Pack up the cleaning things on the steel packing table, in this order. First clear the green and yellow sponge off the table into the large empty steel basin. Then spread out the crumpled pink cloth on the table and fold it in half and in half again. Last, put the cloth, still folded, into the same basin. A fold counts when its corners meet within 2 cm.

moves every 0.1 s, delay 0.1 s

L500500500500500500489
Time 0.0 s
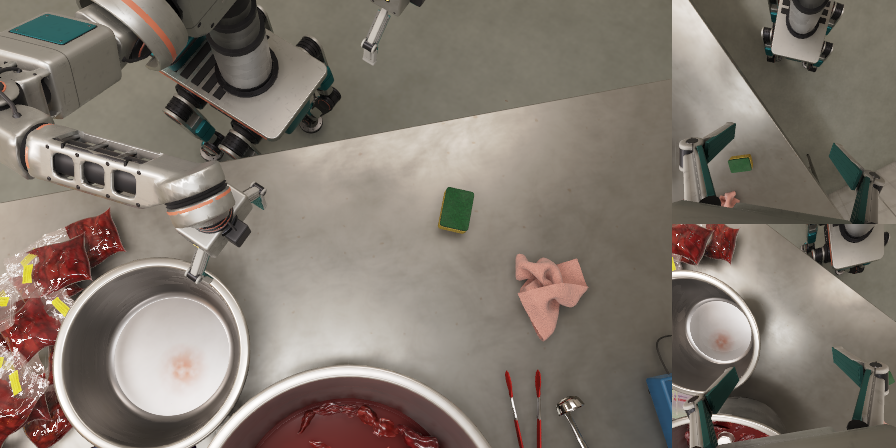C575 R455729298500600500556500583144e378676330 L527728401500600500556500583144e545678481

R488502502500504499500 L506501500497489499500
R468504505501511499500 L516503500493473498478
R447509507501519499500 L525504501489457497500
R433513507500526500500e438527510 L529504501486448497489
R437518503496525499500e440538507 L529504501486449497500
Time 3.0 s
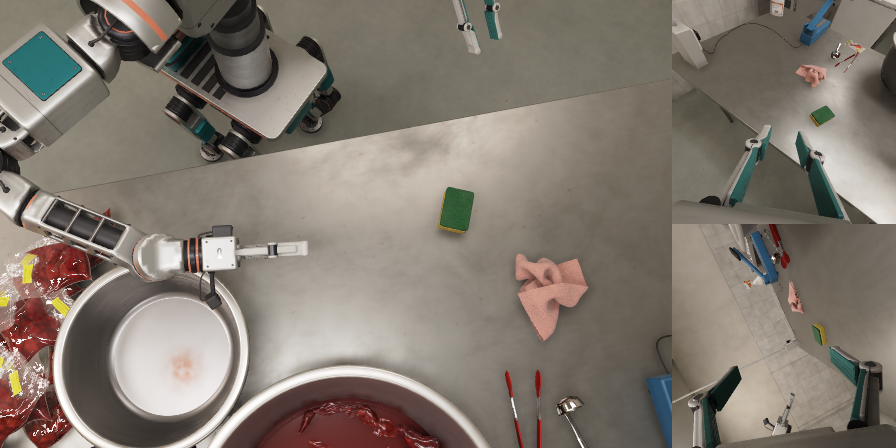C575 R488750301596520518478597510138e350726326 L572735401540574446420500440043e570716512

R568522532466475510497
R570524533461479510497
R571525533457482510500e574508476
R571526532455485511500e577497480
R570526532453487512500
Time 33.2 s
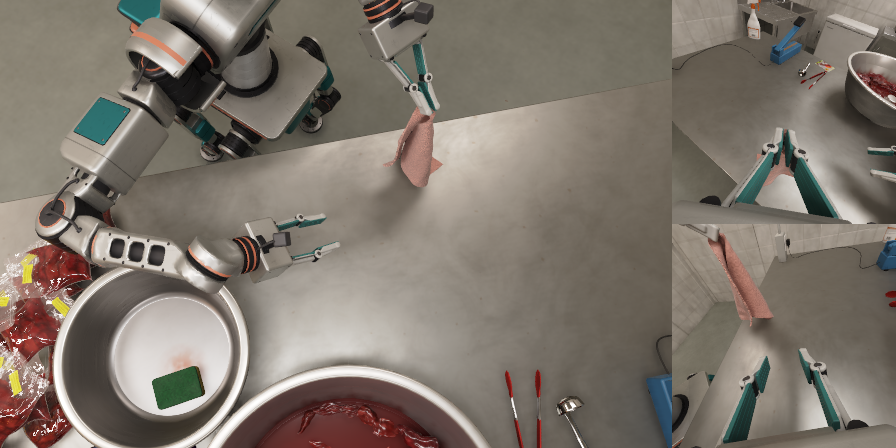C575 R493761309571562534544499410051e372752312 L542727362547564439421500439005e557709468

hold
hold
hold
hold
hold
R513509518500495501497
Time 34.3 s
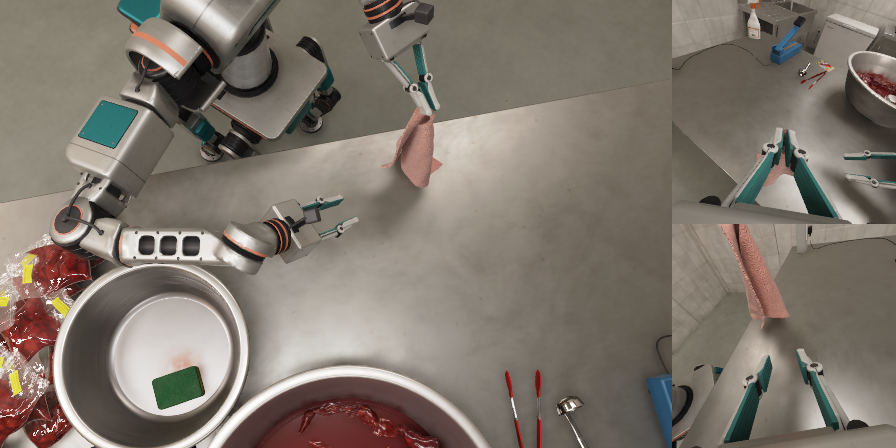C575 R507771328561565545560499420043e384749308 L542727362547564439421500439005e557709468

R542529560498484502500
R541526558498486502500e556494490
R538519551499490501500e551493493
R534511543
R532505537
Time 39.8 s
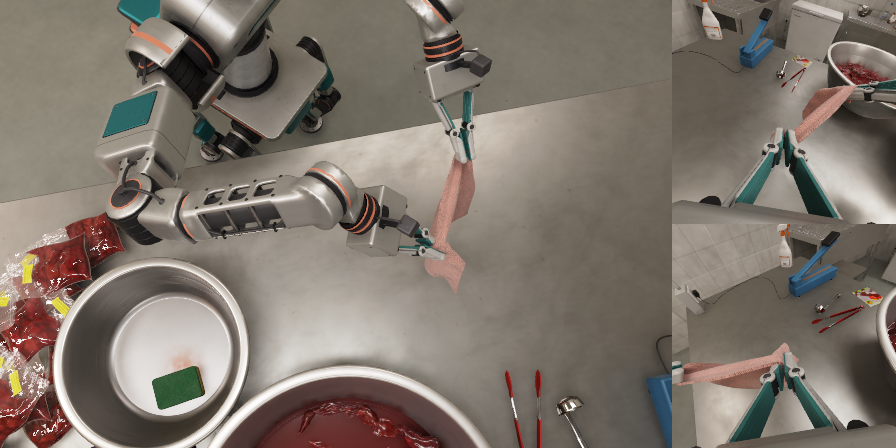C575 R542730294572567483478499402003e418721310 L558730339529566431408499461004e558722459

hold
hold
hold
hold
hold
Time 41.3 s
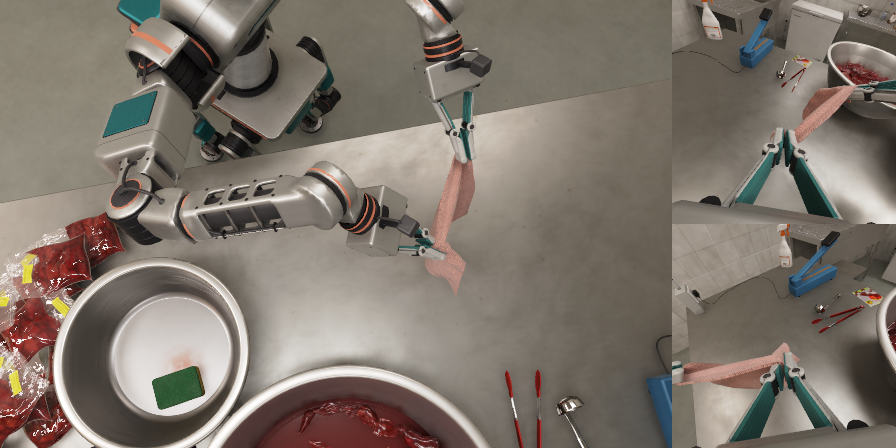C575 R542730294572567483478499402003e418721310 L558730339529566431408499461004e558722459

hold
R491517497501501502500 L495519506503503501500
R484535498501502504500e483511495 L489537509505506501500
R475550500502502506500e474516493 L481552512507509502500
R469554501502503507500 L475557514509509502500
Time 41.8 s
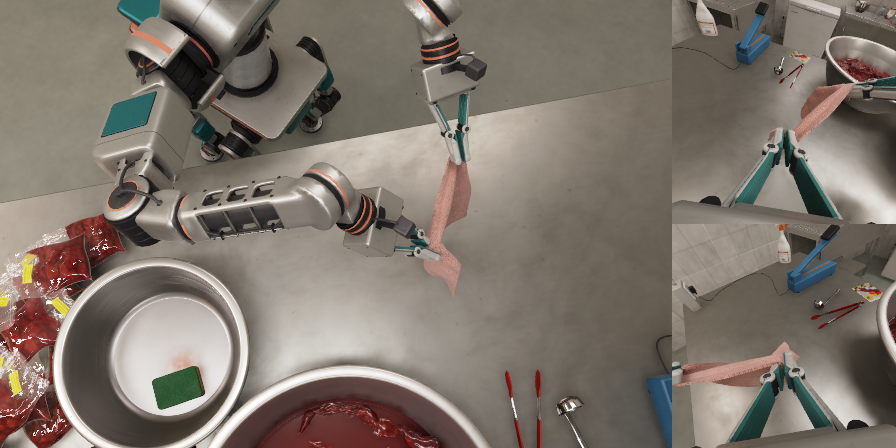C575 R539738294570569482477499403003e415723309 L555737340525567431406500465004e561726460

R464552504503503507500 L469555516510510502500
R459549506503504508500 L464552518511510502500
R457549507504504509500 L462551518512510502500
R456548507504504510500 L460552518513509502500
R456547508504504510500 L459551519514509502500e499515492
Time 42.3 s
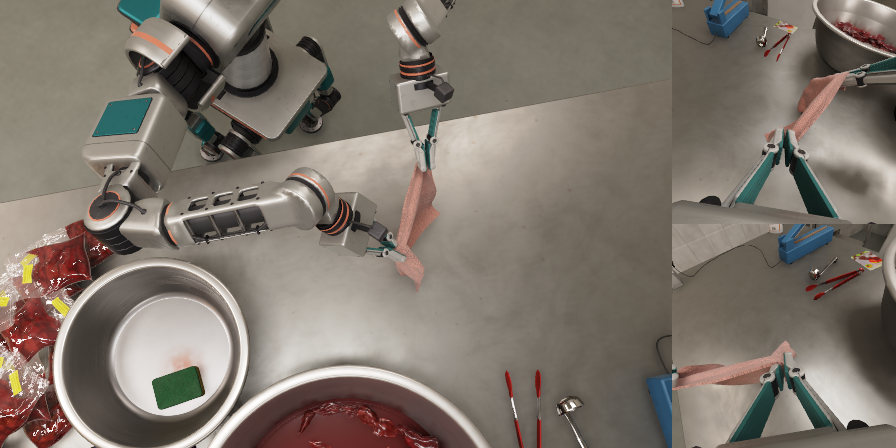C575 R524759299561578482473499404003e404730307 L540759345514576436402500479004e564734460

R455546508504504510500 L457551520514509502500
R455546509503505509500 L458550520513510502500
R455545508503505509500 L458550520513510502500
R454544509503505508500 L458548520512509501500
R455541508503505507500e468518503 L457546521511509501500
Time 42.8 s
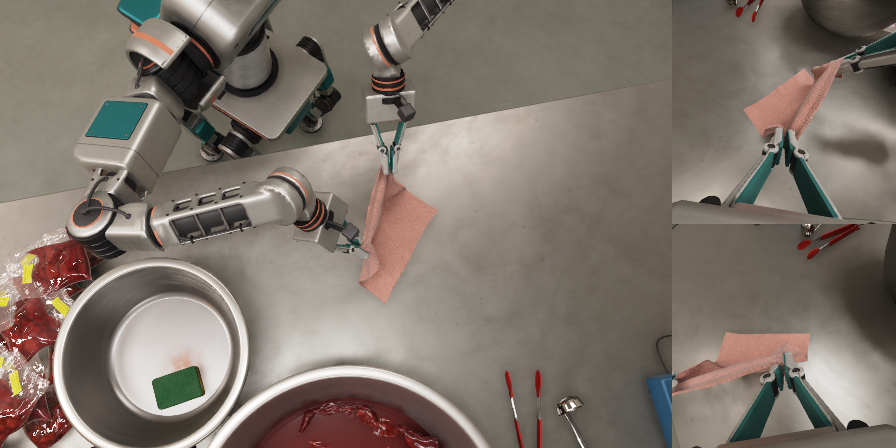C575 R509775304551584482469499405003e393737307 L525774350506582444401500490004e563741457

R455539508503506506500 L457545521510509500500
R456537508503506505500 L458543521509509500500
R457535508502506503500 L459541521508508500500
R460534507502506502500 L462539520507507500500
R465530505502505501500 L467535519506506500500
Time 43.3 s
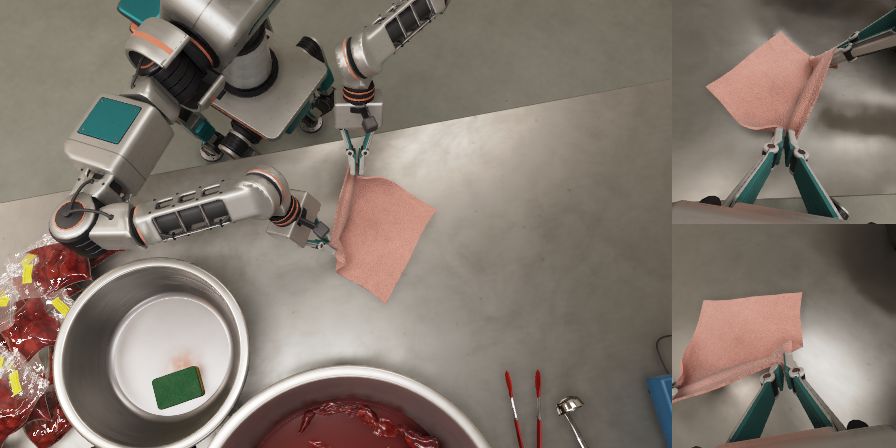C575 R493790309545588481464499407003e381745309 L509789355500586449400500500004e561747453

R471525503501505501513 L474530518506505500512
R480515497 L486521515505504500500
R486506491501503500527 L497513511505503499528
R492502493 L506501503
R494499493501500501510 L509498500501501500517
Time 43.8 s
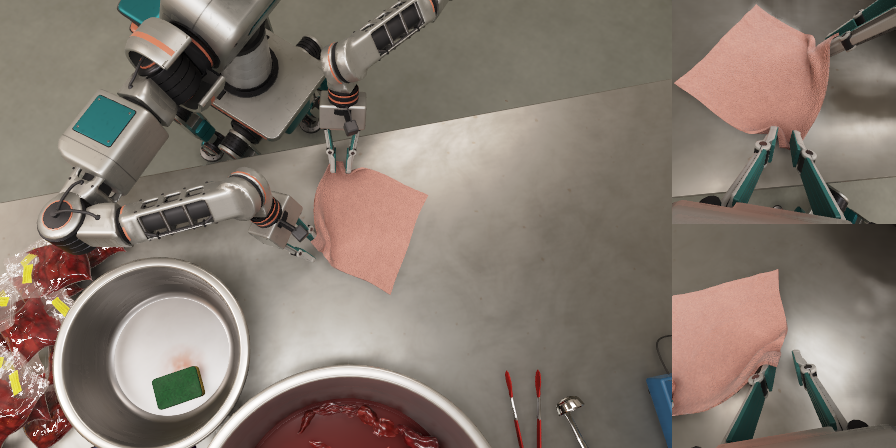C575 R485796309543588480459500409032e374751312 L503796359498588453400500505033e561750452

R496498493 L509497500
R495497495 L507497502
R486492501500500500500 L505493514
R476489508 L503489525
R477489509 L502489524
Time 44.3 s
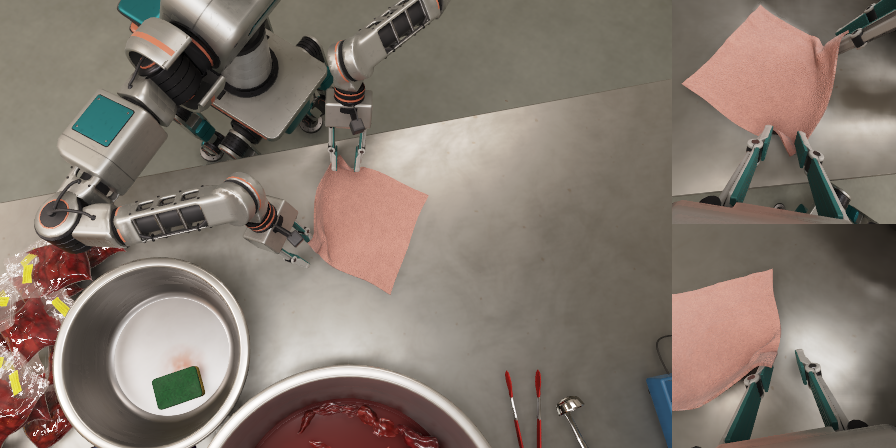C575 R481794308543588481460500409040e370752313 L506794362498588453400500505040e563749455

R485493507 L501493516
hold
L501500502501500500500
L500499501
hold
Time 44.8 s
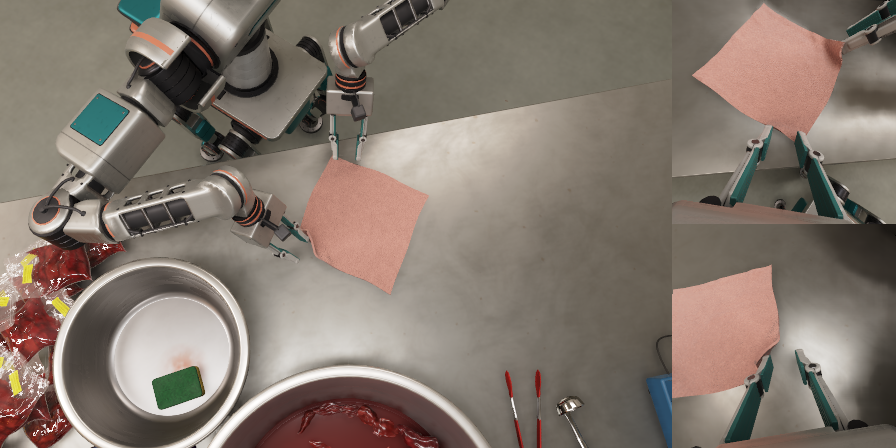C575 R477792309543588481460500409040e367754315 L506793366498588453400500505040e565747458

hold
hold
R497488481500496500500 L509481507500501500500
R497477465500490501500 L518465512500503500500e510485517
R510476459499478502500 L530463506499506500500
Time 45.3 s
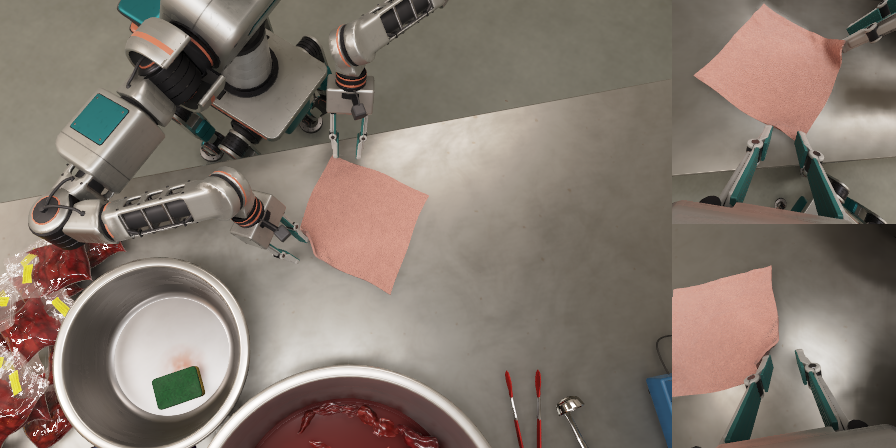C575 R477790305543588482463499407040e367754315 L508789367497588453400500506040e566745460

R527484466499468503500 L536477495499509500500
R543494476499460503500 L541493483499510500500
R551499482499457503500 L543502477499511500500
R553500486498455502500e560469481 L542504475499511500500
R554500488498455502500e567470484 L541505474499512500500
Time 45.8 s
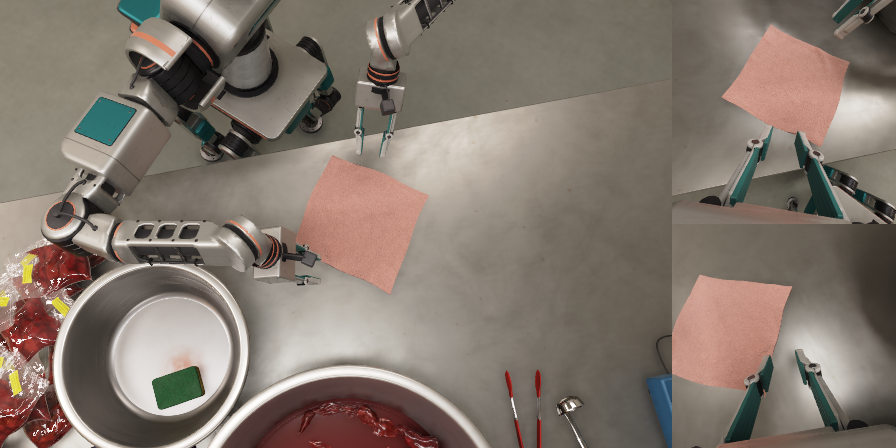C575 R491786295543590504511499401040e382745309 L523784362491588453402500519040e570746464

R554502487498455502500e572470488 L542506474499512500500
R554502487498455502497 L542506473499512500497
R553502487498455502500 L541506474498511500500
R553501487498456502500 L541506474498511500500
R550502488498459502500 L539507476498510500500
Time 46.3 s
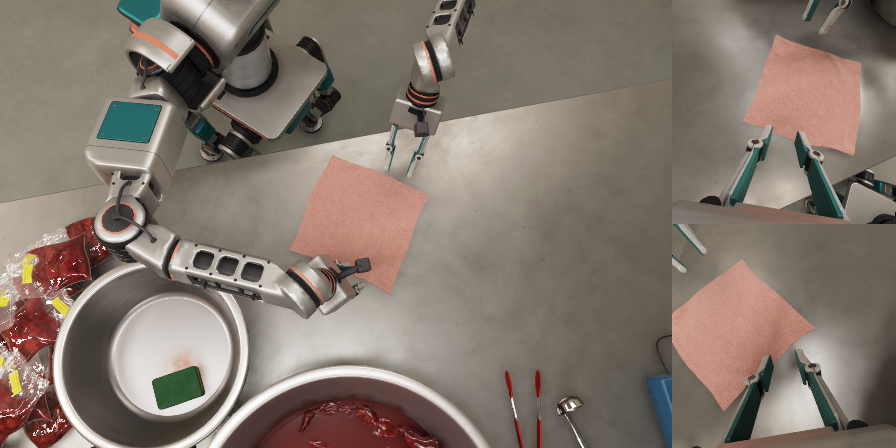C575 R511787290530592525566499425037e414735305 L539786352483587454406500534040e568749462

R547502489498462502500 L537506477499510500500
R537501491498468501500 L529504482499508500500
R524500495499479500500 L519502488
hold
L503501498
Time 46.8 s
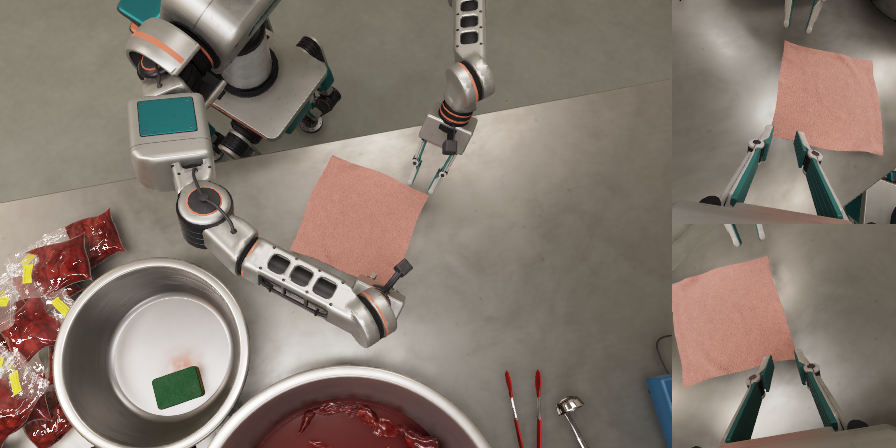C575 R524787286516593534590500456037e444733311 L549788345478587455410499544037e565749457

hold
hold
hold
hold
hold
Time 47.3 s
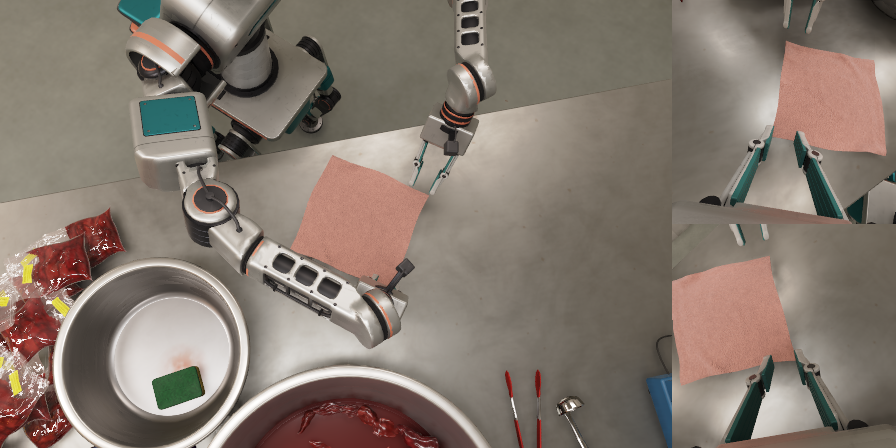C575 R525787286516593534590500456037e444733311 L549788345478587455410500543037e565749457

hold
hold
R506513502500499500500 L501512488
R511526505500498500500 L502524479500498500500
R512534506 L502532479
R508534504 L502532486
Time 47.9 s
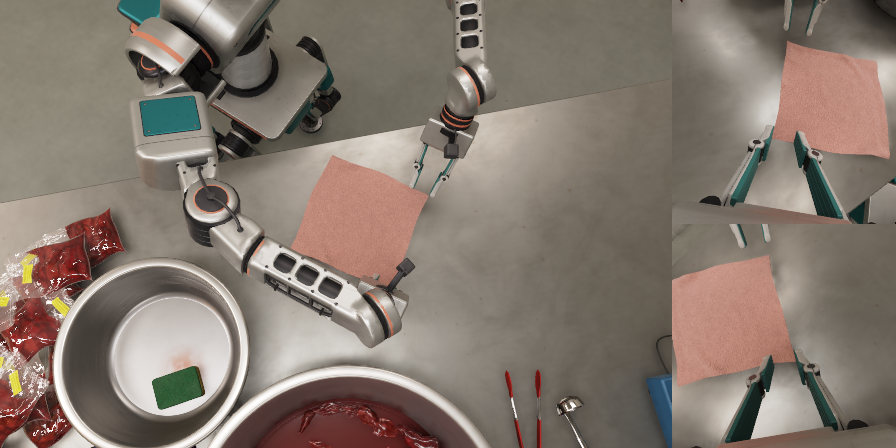C575 R527791287516593534591500457037e446736311 L550791342479587455410500543037e562751453

R502521503 L499521495
R497510503499500500487 L496510500499500500487
R494505503 L494505502
R493504503500500500475 L493505503500500500476
R493504502 L494504503
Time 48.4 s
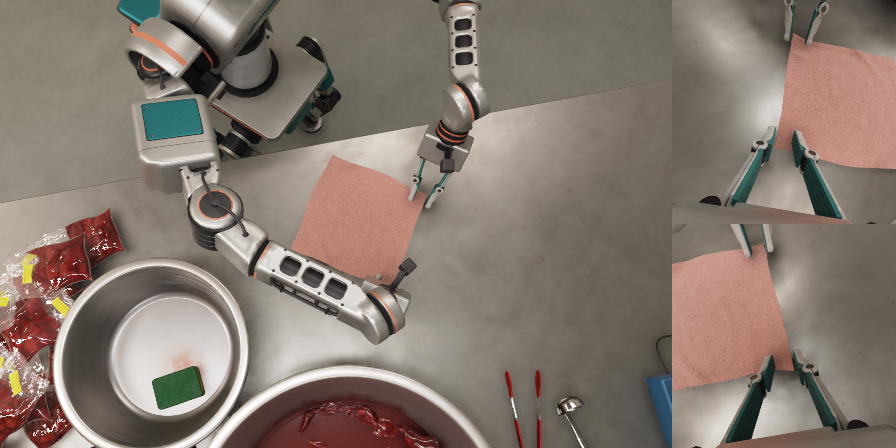C575 R527798289516593533591500458016e444738310 L549798340479586454409500542019e562755453

R493503502500500500494 L494503503500500500494
R494504502500500500494 L494504502501500500494
hold
R498504500 L498504501
R499505499 L499505500
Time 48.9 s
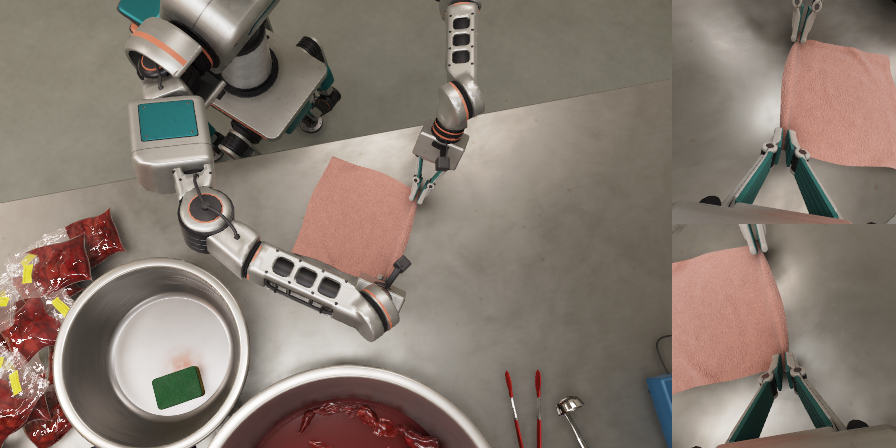C575 R525798290516593533591499458006e441738309 L547798341479586454409500542007e563755454

hold
hold
R497490500499500498500 L497490501499500497500
R493475502498500495500 L493475503498500494500
R486463505496500493500 L486463505497500492500
R480455508496500491500 L479455508496500491500
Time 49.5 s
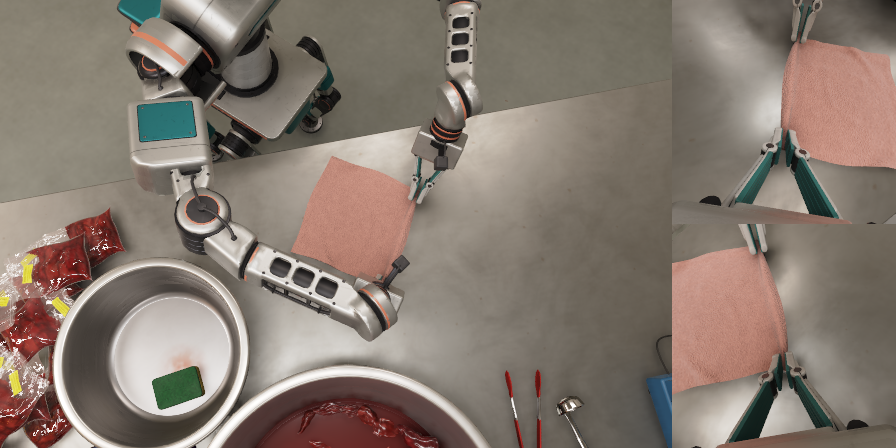C575 R524796290518593533591497458006e435736308 L546796341482587454409503542007e564752455

R472459513496500491500 L472460513496500491500e503477509
R468469514496500491500 L468469514496500491500
R462475515497500492500 L463476515497500492500
R457477518497500491500 L457476517496500491500
R453483520497500491500e432508500 L454483520496500492500
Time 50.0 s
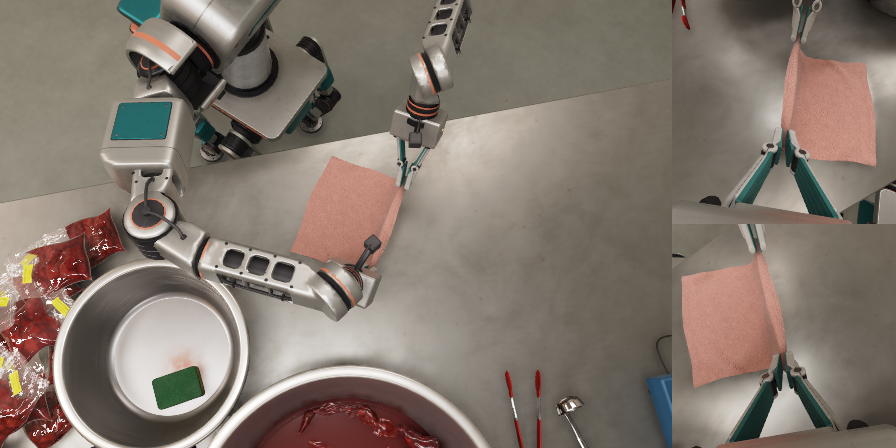C575 R513781295530592527589483458006e412733305 L535781346492585448410517541007e565743458

R453492520497499492500 L453492520497500492500
R453500520497499492500 L453501519497500492500
R454506520497499492490 L453505519497501491500
R455513519497500492500 L455513519497501491500
R459520518497500492500 L459519517496501492500
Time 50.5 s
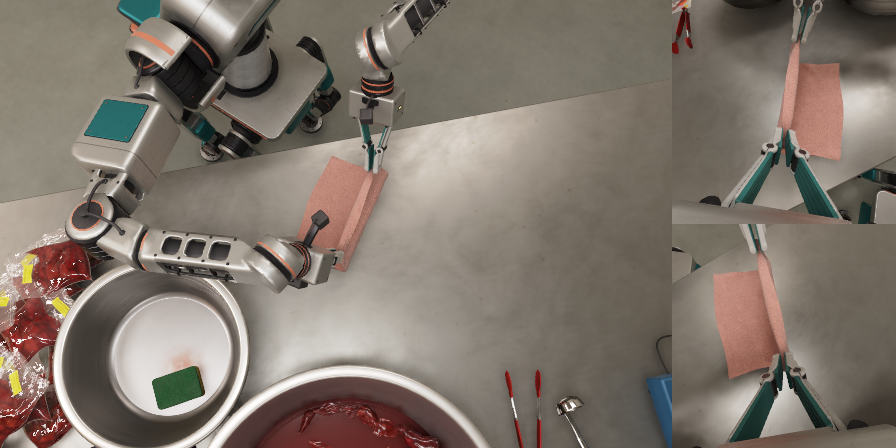C575 R495779303540589522587470460004e386742308 L516778354502583444413529540007e563737458

R465526515497500492500 L465527515497500492500
R470531513496499491500 L470531512496500492500
R477535510496499491500 L477535510497500491500
R484536507496500492510 L483536507496500492508
R488526505498500494500 L488527505497500494500
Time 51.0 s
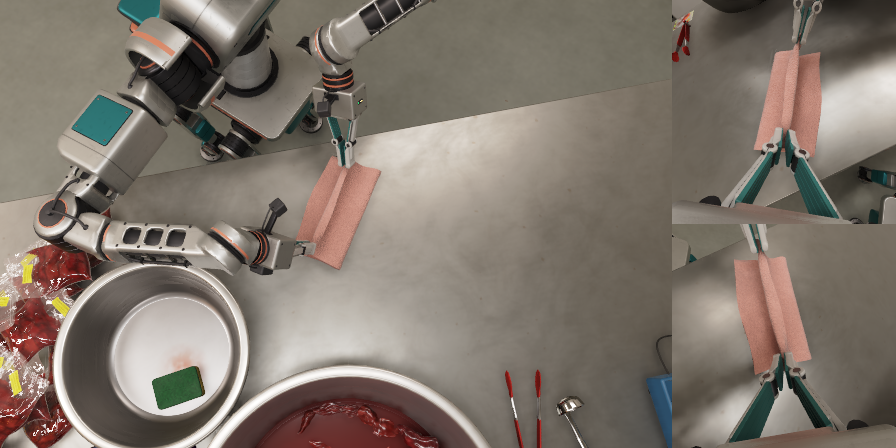C575 R482789308551585517583458462004e368754314 L504789359512579440417541538006e560738453

R491514504499500497525 L490514504498500497522
R491502504 L490502504
R491497504500500500508 L491497504500500499508
R492497504500500500500 L493497504
R494497502 L494497503
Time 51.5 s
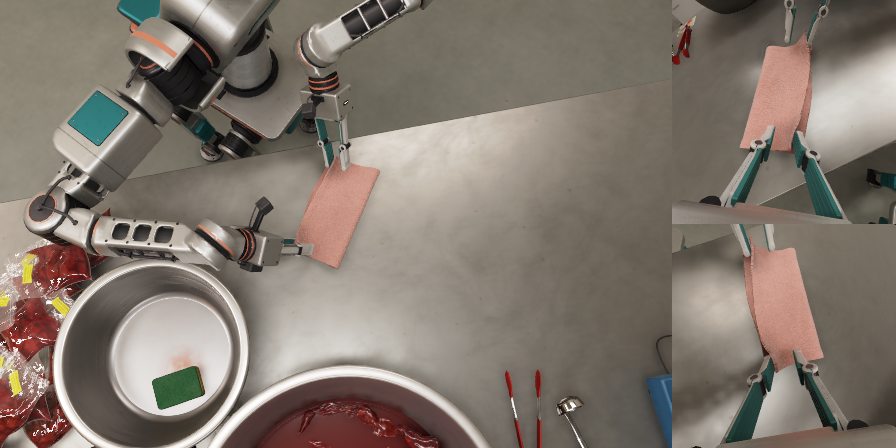C575 R478793310554583516581454463036e363758318 L500793361515577438419546537036e558737451

R496498502
hold
hold
hold
hold
